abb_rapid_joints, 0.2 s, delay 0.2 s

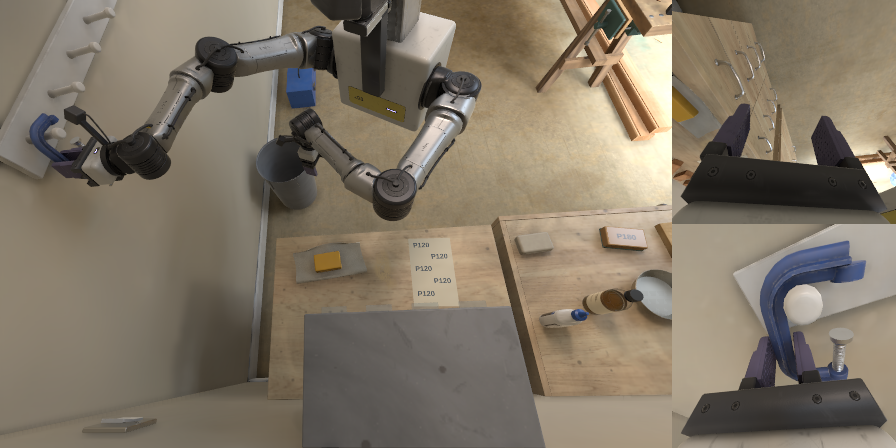R joints 118 17 -118 46 33 -80 -86, 774 -357 544, 56 -83 0, -81 -55 -17, 25. L joints 93 5 -89 114 93 -90 30, 338 -85 182, 0 0 -100, -98 -18 0, 77. Torso joints 337. Base. Camera 753 369 1019, -28 -30 -91, -53 84 -11
T_ROB_R: MoveAbsJ [117.8,17.2,-117.5,45.7,32.7,-79.6,-86.2], vmax, fine, tool0;
T_ROB_R: g_MoveTo 24.8;
T_ROB_L: MoveAbsJ [92.6,4.5,-89.1,113.8,93.0,-90.1,29.6], vmax, fine, tool0;
T_ROB_L: g_MoveTo 76.5;
Set_torso [337.4];
Set_base [0.0,0.0,0.0];

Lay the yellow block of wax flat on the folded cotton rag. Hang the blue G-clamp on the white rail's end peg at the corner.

T_ROB_R: MoveAbsJ [120.9,18.2,-116.2,59.1,32.7,-90.8,-82.5], vmax, fine, tool0;
T_ROB_R: g_MoveTo 48.5;
T_ROB_L: MoveAbsJ [92.6,4.6,-89.1,113.8,93.0,-90.1,29.6], vmax, fine, tool0;
Set_base [0.1,0.0,0.0];
